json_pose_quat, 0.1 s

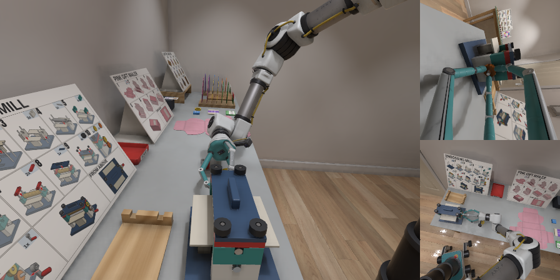R 434 -257 63, 34 92 -21, 69 -9 72, 22, tips 0 -17 197, 15 10 198, -16 6 197. Base. Camera 633 127 364, -34 -86 -38, -93 35 5
{"arm": {"position": [0.434, -0.257, 0.063], "rotation": [0.125, -0.407, -0.663, -0.616], "gripper": 0.022, "thumb": [0.000, -0.017, 0.197], "index": [0.015, 0.010, 0.198], "middle": [-0.016, 0.006, 0.197]}, "base": [0.000, 0.000, 0.000]}

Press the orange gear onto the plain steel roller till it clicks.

{"arm": {"position": [0.434, -0.258, 0.063], "rotation": [0.126, -0.405, -0.663, -0.617], "gripper": 0.007, "thumb": [0.000, -0.003, 0.192], "index": [-0.004, -0.003, 0.190], "middle": [0.005, -0.003, 0.190]}}
